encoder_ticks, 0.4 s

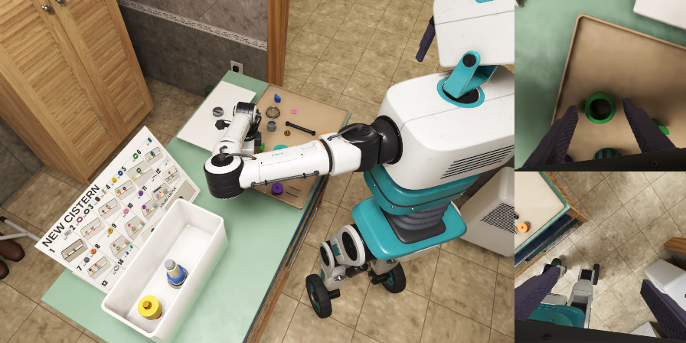R joints 123 48 -86 115 124 -106 73, 336 -191 1179, 0 0 -100, 0 -100 0, 128. L joints 70 89 -91 116 -99 71 100, 328 431 855, -1 -1 -100, 95 -32 0, 70. Torso joints 398. Base. Camera -344 604 1849, 53 -16 -83, -30 -96 0
3450,2595,1075,3358,3454,845,2875,128,2848,3064,1008,3372,917,2860,3183,70,398,0,0,2048

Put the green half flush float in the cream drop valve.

3450,2595,1075,3358,3454,844,2875,128,2829,3054,996,3361,901,2832,3189,70,398,0,0,2048
